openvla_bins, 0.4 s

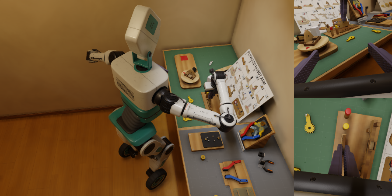R 429 -9 1677, 3 45 89, 100 -10 1, 5. L 113 -152 1829, 85 48 -22, -51 68 -52, 128. Base. Camera 1407, -5 -63 -77

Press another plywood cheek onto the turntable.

101 124 111 126 115 121 0 128 128 128 128 128 128 255 128 128 128
